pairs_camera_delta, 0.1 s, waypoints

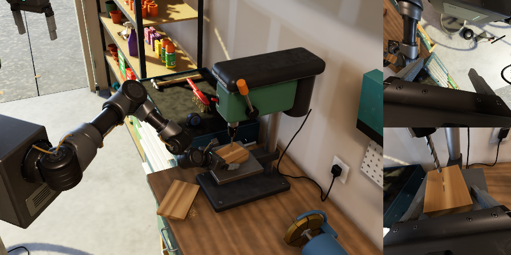R 138 125 1542, 69 5 72, 62 46 -63, 110. L -472 -291 1168, 0 81 58, -92 -22 31, 110. Camera 1187, 0 -81 -58

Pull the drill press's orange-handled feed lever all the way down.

R: position x=-31 y=-10 z=-40 rotation rx=-0.1 ry=+0.6 rz=+0.2 | L: position x=-1 y=+0 z=+0
